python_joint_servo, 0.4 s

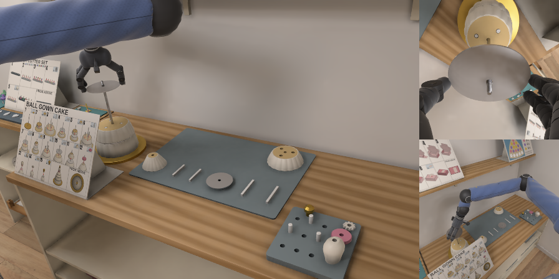R joints 88 33 -91 108 -65 -14 30, 799 13 302, 30 33 -89, -68 73 4, 124, tips 0 -75 176, 15 73 178, -15 70 178. Torso joints 905. Base. Camera -150 -1113 788, 72 49 -49, 52 -85 -10
arm.servo_j([1.543, 0.575, -1.580, 1.891, -1.140, -0.247, 0.520])
arm.gripper.move(0.124)
arm.move_thumb(0.000, -0.075, 0.176)
arm.move_index(0.015, 0.073, 0.178)
arm.move_middle(-0.015, 0.070, 0.178)
torso.move(0.905)
base.move(0.000, 0.000, 0.000)

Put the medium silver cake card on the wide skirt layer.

arm.servo_j([1.482, 0.572, -1.627, 1.864, -1.066, -0.301, 0.465])
arm.gripper.move(0.120)
arm.move_thumb(0.000, -0.072, 0.177)
arm.move_index(0.015, 0.070, 0.179)
arm.move_middle(-0.015, 0.070, 0.179)
torso.move(0.903)
